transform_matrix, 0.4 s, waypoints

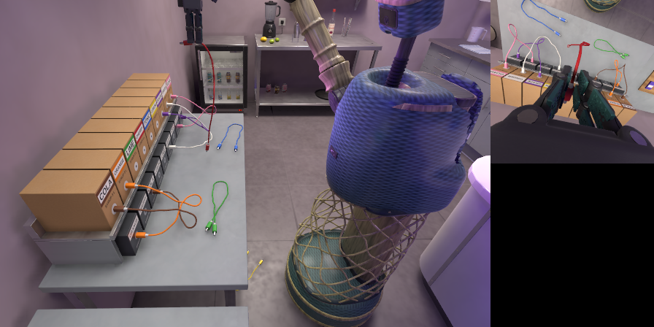R 697 -262 1419, 5 -1 -100, 13 99 0, 15. Base. Camera 675 780 1637, -12 -78 -61, -99 15 1
matrix: -0.990 0.131 0.052 0.697 0.131 0.991 -0.007 -0.262 -0.052 0.000 -0.999 1.419; gripper: 0.015
base: 0.000 0.000 0.000

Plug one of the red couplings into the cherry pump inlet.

matrix: -0.990 0.131 0.051 0.706 0.131 0.991 -0.006 -0.246 -0.052 0.000 -0.999 1.420; gripper: 0.000
